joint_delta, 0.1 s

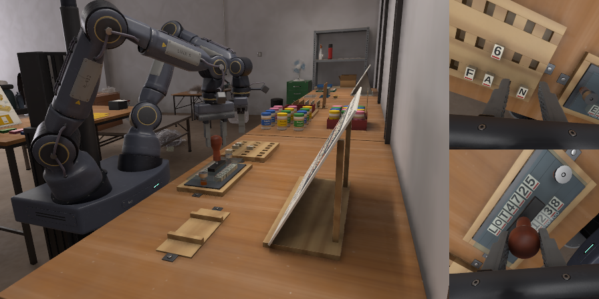R joints -37 40 10 87 -22 69 -76, 399 79 119, 0 0 -100, -74 -67 0, 38. L joints 41 13 39 105 -31 67 -154, 403 315 112, 0 0 -100, 29 -96 0, 38. Torso joints 414. Base. Camera 798 -829 361, -37 89 -26, 93 37 -4

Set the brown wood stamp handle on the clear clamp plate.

R502503499504498493501490 B500500500
